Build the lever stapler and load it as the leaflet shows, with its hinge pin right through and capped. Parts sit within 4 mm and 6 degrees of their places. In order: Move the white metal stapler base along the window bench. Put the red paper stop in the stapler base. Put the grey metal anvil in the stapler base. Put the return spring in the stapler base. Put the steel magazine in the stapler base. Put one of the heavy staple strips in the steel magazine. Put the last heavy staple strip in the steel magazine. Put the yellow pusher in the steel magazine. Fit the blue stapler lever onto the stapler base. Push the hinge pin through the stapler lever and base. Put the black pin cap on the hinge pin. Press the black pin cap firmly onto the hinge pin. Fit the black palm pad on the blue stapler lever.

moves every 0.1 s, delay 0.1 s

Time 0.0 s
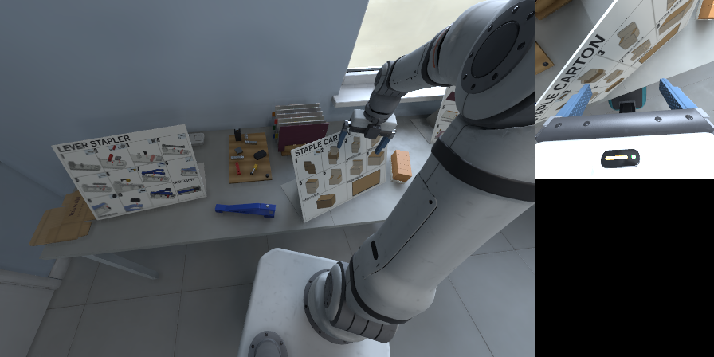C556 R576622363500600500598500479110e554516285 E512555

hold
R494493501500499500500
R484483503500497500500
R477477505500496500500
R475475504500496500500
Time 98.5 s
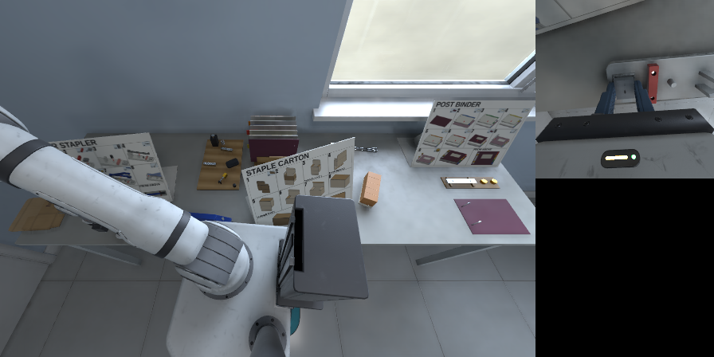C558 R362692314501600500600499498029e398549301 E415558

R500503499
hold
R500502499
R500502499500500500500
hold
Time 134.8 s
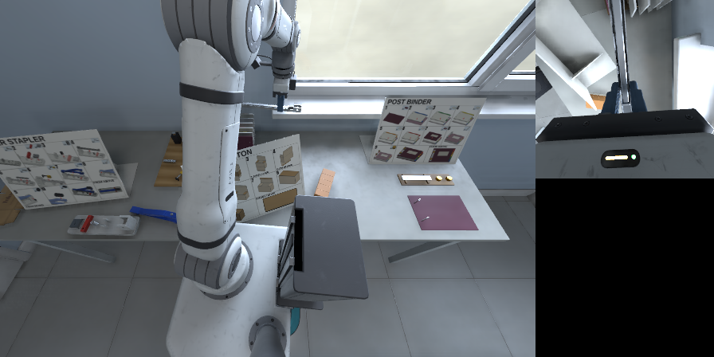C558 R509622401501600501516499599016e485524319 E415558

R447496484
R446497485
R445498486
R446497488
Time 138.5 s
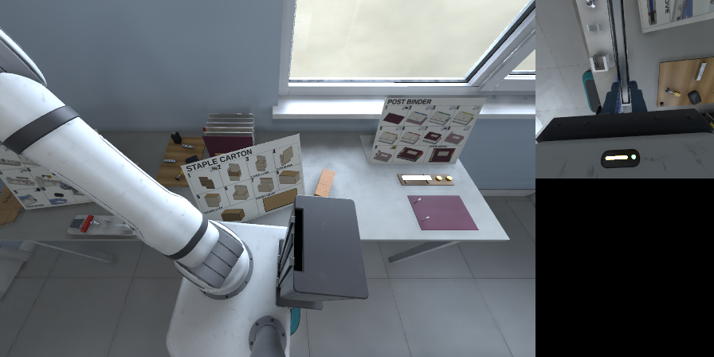C558 R365652332500600500502500600016e423528300 E415558

R472524477
R474525478
R475525480
R478525482
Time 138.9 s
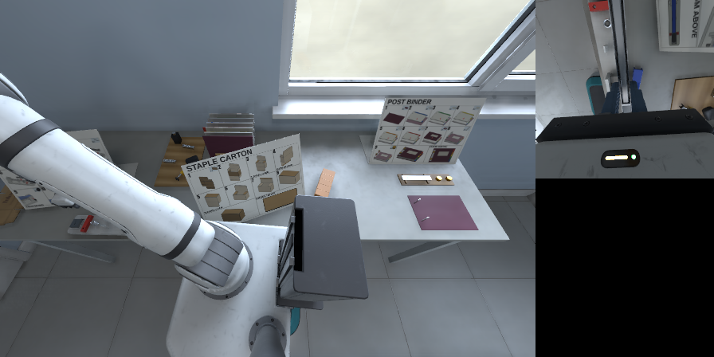C558 R353663323500600500502500600016e411536299 E415558

R486526486
R493526492
R498525496
R500524497
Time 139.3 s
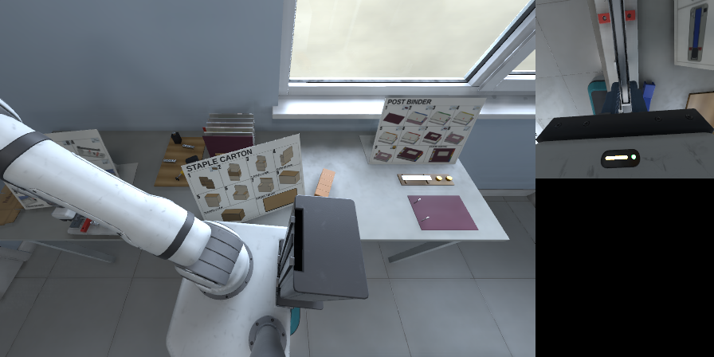C558 R349674319500600500502500600016e403543299 E415558

R500520497
R500516498
R500511499
R501509500
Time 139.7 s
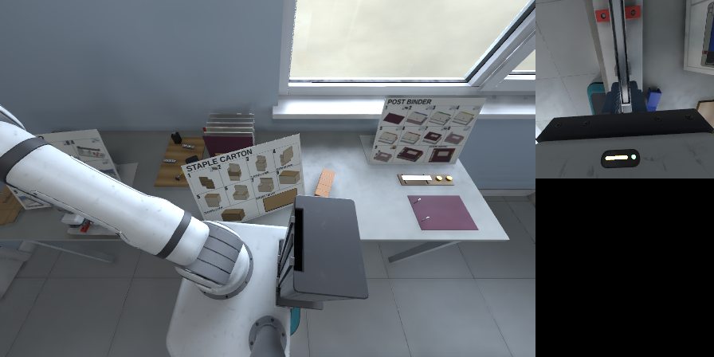C558 R349682318500600500502500600016e399547300 E415558

R500506500
R500503500
hold
hold
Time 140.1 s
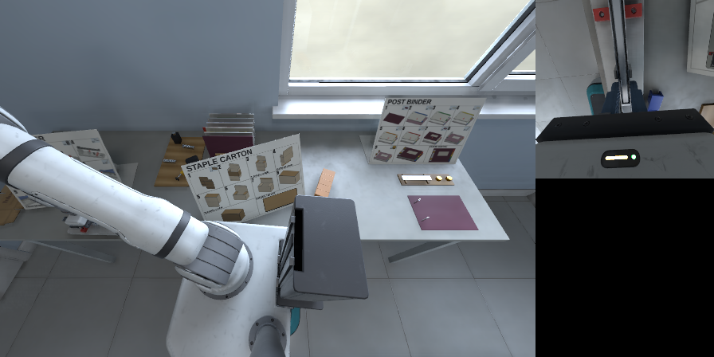C558 R349684318500600500502500600016e398548300 E415558

R501500500
R501501500
R501501500
R502502499
R502502499
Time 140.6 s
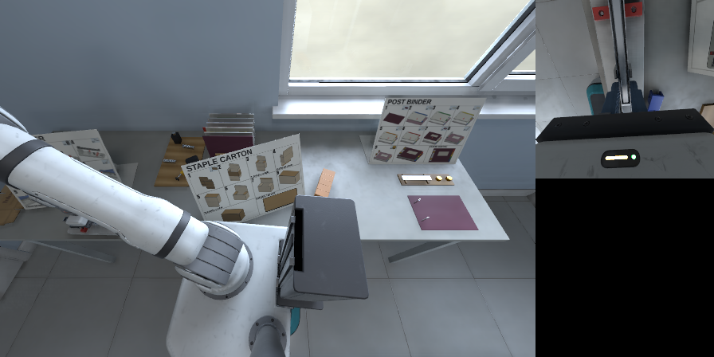C558 R350685318500600500502500600016e398549300 E415558

R501503500
hold
R500501501
hold
